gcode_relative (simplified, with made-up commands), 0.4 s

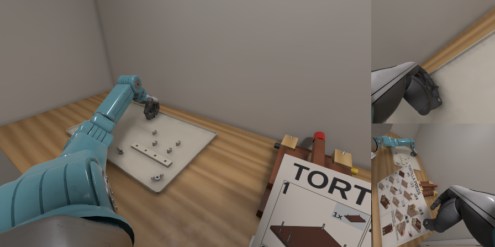R 419 -200 384, 0 0 -100, 50 87 0, 17, tips 15 24 124, 15 69 125, 7 44 74. L 392 786 0, 0 0 -100, -79 -61 0, 3, tips 18 -33 106, 19 -59 108, 7 -44 67. Base. Head 60 31. Camera 163 78 409, 43 74 -52, 87 -50 0

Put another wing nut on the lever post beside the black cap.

T1 G91 G1 X0.0 Y0.0 Z0.0 A0.0 B0.0 C0.0 S17.4
T2 G91 G1 X0.0 Y0.1 Z5.9 A0.0 B0.0 C0.0 S0.0
T2 M100 (middle) 0.0 0.0 -3.4
